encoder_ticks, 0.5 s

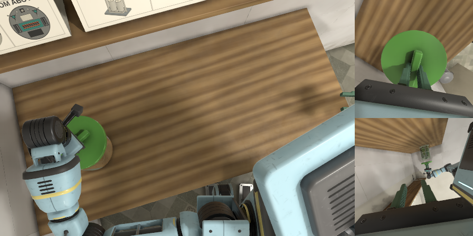R joints 48 71 -36 118 150 -49 -80, 400 -188 268, 7 99 -14, -100 7 0, 38. L joints 125 104 -85 94 88 -109 123, 275 663 273, 0 -1 -100, -72 -69 1, 17. Torso joints 455. Base. Camera 184 353 1118, 19 0 -98, 0 -100 0
2599,2857,1641,3396,3752,1492,1137,38,3470,3236,1080,3122,3051,806,3451,17,455,0,0,2048

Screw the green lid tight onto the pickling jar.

2599,2858,1641,3396,3753,1492,1136,38,3441,3246,1046,3069,3037,870,3502,0,455,0,0,2048
